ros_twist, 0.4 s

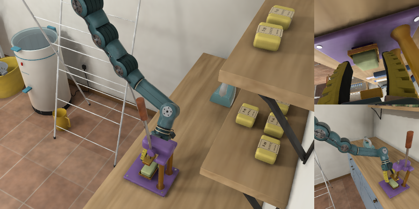R 469 -280 51, 0 -64 -77, 100 -1 0, 61. Camera 838 -987 1110, -33 66 -67, 88 47 2

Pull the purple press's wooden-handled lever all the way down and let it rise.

twist: {linear: {x: -0.035, y: 0.127, z: 0.104}, angular: {x: 0.08, y: 0.03, z: 0.35}}
gripper: {position: 0.063}
